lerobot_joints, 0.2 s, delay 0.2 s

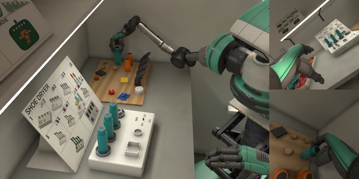R joints 19 59 55 76 30 -88 4, 354 -786 97, 0 0 -100, 57 -82 0, 28, tips 15 25 124, 24 67 125, 6 68 125, -10 40 60, -21 40 54. L joints 30 56 10 114 101 -57 -29, 553 246 192, 41 -46 -79, -53 59 -62, 96, tips 15 12 123, 21 -106 124, 4 -106 125, -13 -107 122, -28 -104 102. Torso joints 131. Base. Camera 1053 578 806, -43 -72 -54, -86 51 1
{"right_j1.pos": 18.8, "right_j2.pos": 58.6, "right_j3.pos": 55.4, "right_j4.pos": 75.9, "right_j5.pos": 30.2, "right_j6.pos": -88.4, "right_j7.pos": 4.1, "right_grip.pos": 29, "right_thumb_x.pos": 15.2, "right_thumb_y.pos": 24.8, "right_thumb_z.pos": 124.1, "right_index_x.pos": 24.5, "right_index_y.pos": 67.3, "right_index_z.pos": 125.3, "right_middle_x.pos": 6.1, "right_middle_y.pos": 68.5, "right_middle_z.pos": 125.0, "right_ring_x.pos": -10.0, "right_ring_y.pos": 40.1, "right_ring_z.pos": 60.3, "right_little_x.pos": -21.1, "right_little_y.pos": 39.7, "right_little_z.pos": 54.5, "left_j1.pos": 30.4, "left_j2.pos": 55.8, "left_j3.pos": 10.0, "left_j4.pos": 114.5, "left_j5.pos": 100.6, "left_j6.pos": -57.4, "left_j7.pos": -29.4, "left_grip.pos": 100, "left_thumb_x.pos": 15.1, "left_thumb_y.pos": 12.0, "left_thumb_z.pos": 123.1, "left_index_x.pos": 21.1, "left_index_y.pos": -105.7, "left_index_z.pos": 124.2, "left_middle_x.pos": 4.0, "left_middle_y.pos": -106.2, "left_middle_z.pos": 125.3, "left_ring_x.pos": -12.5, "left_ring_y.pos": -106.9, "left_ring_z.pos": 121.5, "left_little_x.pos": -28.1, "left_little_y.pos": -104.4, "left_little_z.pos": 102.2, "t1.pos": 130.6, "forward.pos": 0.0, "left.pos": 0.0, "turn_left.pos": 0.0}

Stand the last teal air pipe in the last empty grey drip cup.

{"right_j1.pos": 19.8, "right_j2.pos": 61.0, "right_j3.pos": 55.3, "right_j4.pos": 75.6, "right_j5.pos": 30.9, "right_j6.pos": -90.6, "right_j7.pos": 4.3, "right_grip.pos": 14, "right_thumb_x.pos": 17.3, "right_thumb_y.pos": 49.0, "right_thumb_z.pos": 116.1, "right_index_x.pos": 22.6, "right_index_y.pos": 54.6, "right_index_z.pos": 122.1, "right_middle_x.pos": 5.3, "right_middle_y.pos": 56.5, "right_middle_z.pos": 121.0, "right_ring_x.pos": -10.0, "right_ring_y.pos": 41.1, "right_ring_z.pos": 57.3, "right_little_x.pos": -21.1, "right_little_y.pos": 40.7, "right_little_z.pos": 52.5, "left_j1.pos": 30.3, "left_j2.pos": 55.8, "left_j3.pos": 10.1, "left_j4.pos": 114.5, "left_j5.pos": 100.7, "left_j6.pos": -57.4, "left_j7.pos": -29.4, "left_grip.pos": 100, "left_thumb_x.pos": 15.0, "left_thumb_y.pos": 12.0, "left_thumb_z.pos": 123.1, "left_index_x.pos": 21.1, "left_index_y.pos": -105.7, "left_index_z.pos": 124.2, "left_middle_x.pos": 4.0, "left_middle_y.pos": -106.2, "left_middle_z.pos": 125.3, "left_ring_x.pos": -12.6, "left_ring_y.pos": -106.9, "left_ring_z.pos": 121.5, "left_little_x.pos": -28.1, "left_little_y.pos": -104.4, "left_little_z.pos": 102.2, "t1.pos": 130.6, "forward.pos": -0.2, "left.pos": 0.0, "turn_left.pos": 0.0}
